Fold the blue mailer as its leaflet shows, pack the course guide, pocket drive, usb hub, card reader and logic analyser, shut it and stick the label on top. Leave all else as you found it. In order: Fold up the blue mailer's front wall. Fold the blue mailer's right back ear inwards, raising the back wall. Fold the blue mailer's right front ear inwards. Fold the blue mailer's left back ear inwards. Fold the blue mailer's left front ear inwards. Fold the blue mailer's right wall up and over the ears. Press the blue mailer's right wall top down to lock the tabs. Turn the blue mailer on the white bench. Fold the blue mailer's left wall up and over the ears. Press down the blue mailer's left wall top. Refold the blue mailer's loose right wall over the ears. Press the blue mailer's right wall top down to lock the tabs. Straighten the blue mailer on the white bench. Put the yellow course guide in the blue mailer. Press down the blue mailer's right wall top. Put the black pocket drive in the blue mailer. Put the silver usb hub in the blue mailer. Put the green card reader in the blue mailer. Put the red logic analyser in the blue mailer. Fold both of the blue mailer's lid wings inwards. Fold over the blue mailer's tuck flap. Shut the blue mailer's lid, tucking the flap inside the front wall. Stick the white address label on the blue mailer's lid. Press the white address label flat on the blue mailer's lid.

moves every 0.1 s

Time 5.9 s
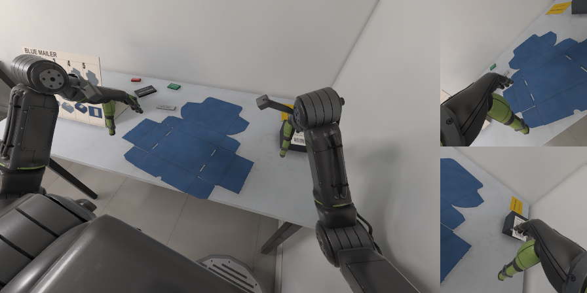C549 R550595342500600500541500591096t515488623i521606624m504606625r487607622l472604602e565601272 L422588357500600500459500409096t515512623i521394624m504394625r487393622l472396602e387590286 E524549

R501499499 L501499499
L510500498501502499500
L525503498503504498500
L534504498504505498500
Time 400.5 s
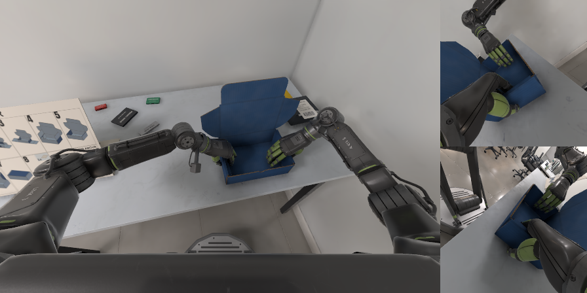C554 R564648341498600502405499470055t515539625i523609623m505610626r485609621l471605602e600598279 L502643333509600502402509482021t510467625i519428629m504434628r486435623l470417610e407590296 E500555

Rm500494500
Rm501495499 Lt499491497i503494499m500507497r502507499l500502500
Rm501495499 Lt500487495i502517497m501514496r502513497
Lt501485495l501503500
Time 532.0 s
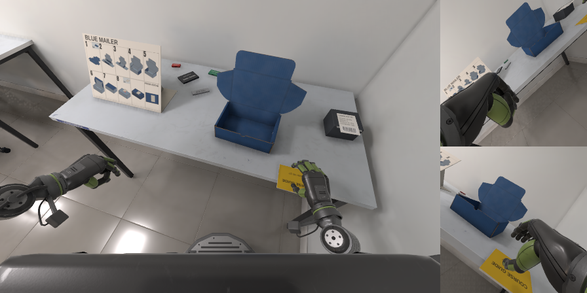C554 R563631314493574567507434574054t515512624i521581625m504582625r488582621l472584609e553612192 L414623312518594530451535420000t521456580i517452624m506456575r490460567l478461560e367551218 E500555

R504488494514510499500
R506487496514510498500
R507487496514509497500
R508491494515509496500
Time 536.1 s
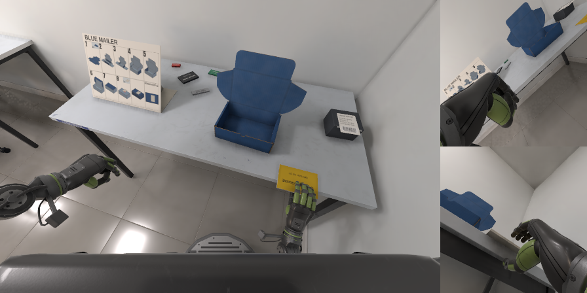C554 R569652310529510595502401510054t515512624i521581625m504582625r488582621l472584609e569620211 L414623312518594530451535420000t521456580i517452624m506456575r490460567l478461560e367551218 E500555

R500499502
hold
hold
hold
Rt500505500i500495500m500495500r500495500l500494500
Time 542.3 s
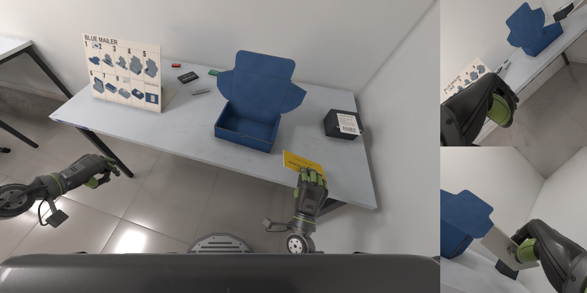C554 R568627316528527592507404526000t516541624i520555626m504553625r488551622l473550609e589610205 L414623312518594530451535420000t521456580i517452624m506456575r490460567l478461560e367551218 E500555

R500485510500496497500
R500473517500492494500
R499466519500491493500
R498464518499491492500e524487512
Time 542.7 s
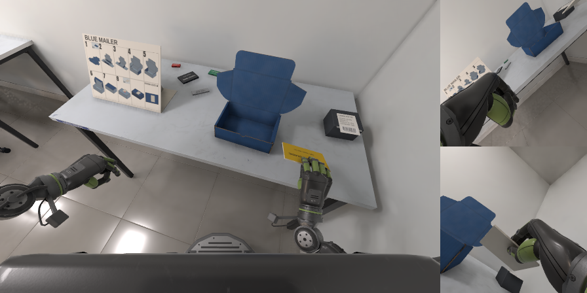C554 R567617322522525594498404526000t516541624i520555626m504553625r488551622l472550609e599606211 L414623312518594530451535420000t521456580i517452624m506456575r490460567l478461560e367551218 E500555

R497464518498491491500
R496466518496491490500t496525488i499477489r501496498l501499500
R496472518493492490500
R496480518489494490500
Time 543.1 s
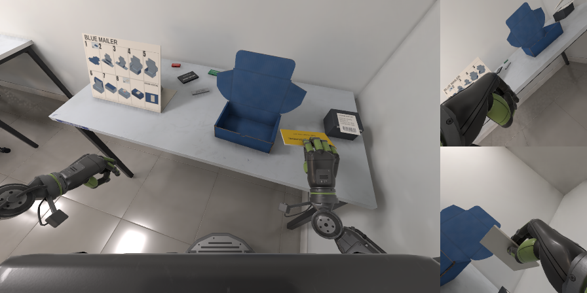C554 R565603329514529595481407532000t516540624i520555626m504553625r488551622l472550609e608600215 L414623312518594530451535420000t521456580i517452624m506456575r490460567l478461560e367551218 E500555

R496488518486496493500e509496514
R496492519485498496500
R494495520484500499500
R491498522483502502500
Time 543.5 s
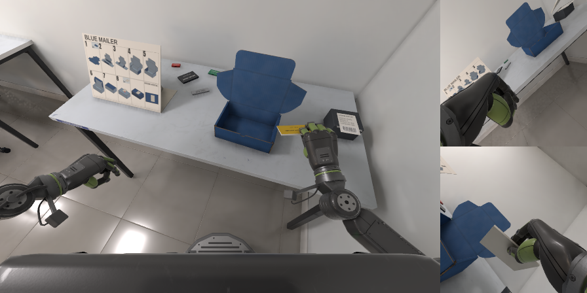C554 R563600337513548587474417550000t516540624i520554626m504553625r488551621l473550609e613598225 L414623312518594530451535420000t521456580i517452624m506456575r490460567l478461560e367551218 E500555

R488500525485506505500
R485501529489509507500
R482502530495511508500e461537539
R480502530501512507500t495526488m501496498
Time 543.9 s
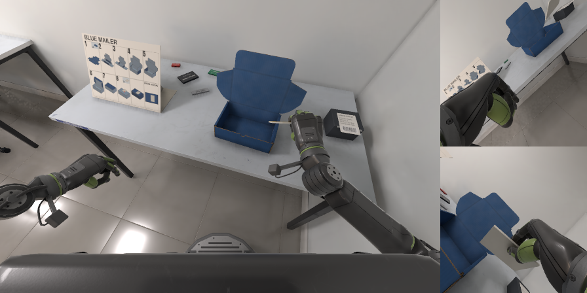C554 R556601348517562576488425565000t516540624i520554626m504553625r488551621l473550609e606607245 L414623312518594530451534420000t521456580i517452624m506456575r490460567l478461560e367551218 E500555

R480502529505511506500
R481502528506510504500
R481503529503509502500
R479504530499507501500
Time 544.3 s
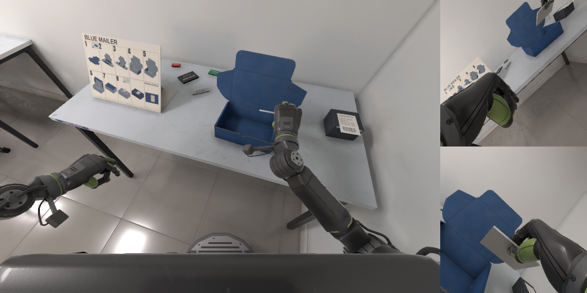C554 R548602361526559576502421561000t515540624i520554626m504553625r488551621l473550609e586618256 L414623312518594530451535420000t521456580i517452624m506456575r490460567l478461560e367551218 E500555

R475506529495503502500
R473507525493501504500
R474506519493499504500
R477505516493498503500
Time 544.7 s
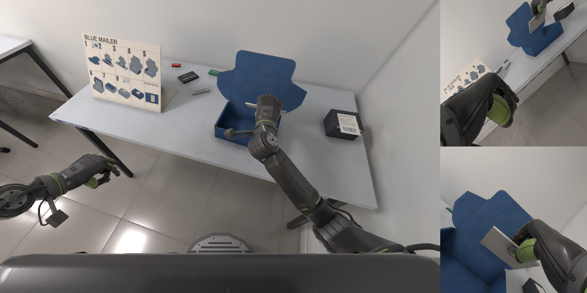C554 R537606372525567570507427568000t515540624i520554626m504553625r488551621l473550609e572619268 L414623312518594530451534420000t521456580i517452624m506456575r490460567l478461560e367551218 E500555

R483507516493498502500
R489511517492499503500
R495517518492500503500e493493516
R498520517492500503500
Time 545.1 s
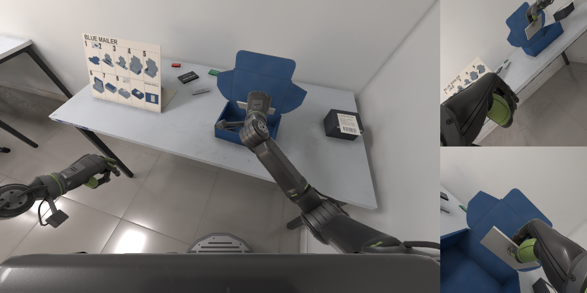C554 R531611379522575562509435576000t515540624i520554626m504553625r488551621l473550609e567617276 L414623312518594530451535420000t521456580i517452624m506456575r490460567l478461560e367551218 E500555

R499520517492500503500
R498517515493500504500m500497499r500497499l499500500
R499510508
R500502501499500501500
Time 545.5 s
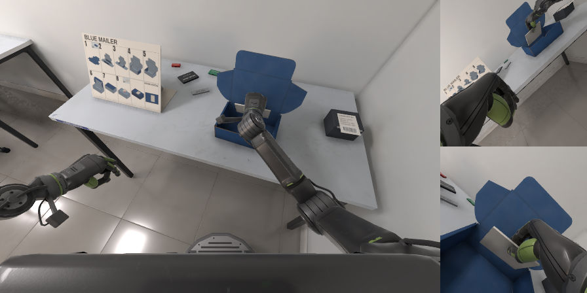C554 R530619385518582554512443582000t515540624i520554626m504553625r487551622l471550609e564615280 L414623312518594530451534420000t521456580i517452624m506456575r490460567l478461560e367551217 E500555

hold
Rt496526488r501495498l501499500
hold
hold
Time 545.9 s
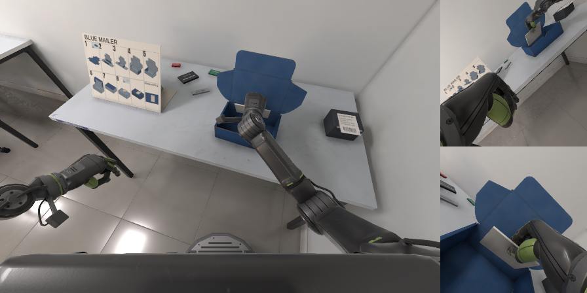C554 R530619385518582554512444582000t515539624i520554626m504553625r487551622l472550610e564615280 L414623312518594530451535420000t521456580i517452624m506456575r490460567l478461560e367551218 E500555

hold
hold
R501499498
R501498497
hold
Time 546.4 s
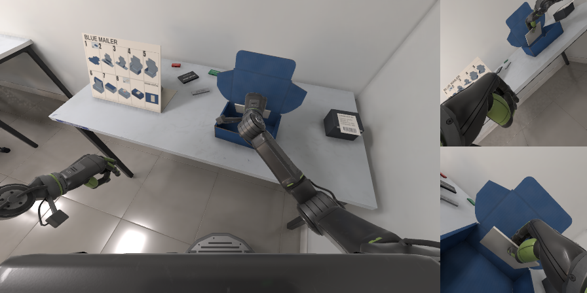C554 R530619385518582554512443582000t515539624i520554626m504553625r487551622l472550610e564615280 L414623312518594530451534420000t521456580i517452624m506456575r490460567l478461560e367551218 E500555

hold
R501500500
R502506502497501501500
R502513505495503503500
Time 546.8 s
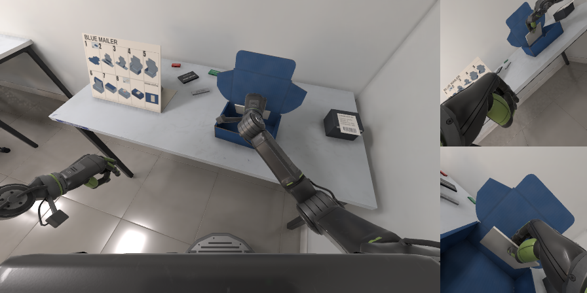C554 R530621385518584552513446583000t515539624i520554626m504553625r487551622l472550610e564615280 L414623312518594530451535420000t521456580i517452624m506456575r490460567l478461560e367551218 E500555

R502516507494504503500
R502516507495504503500
R502511505497502502500
R502508502
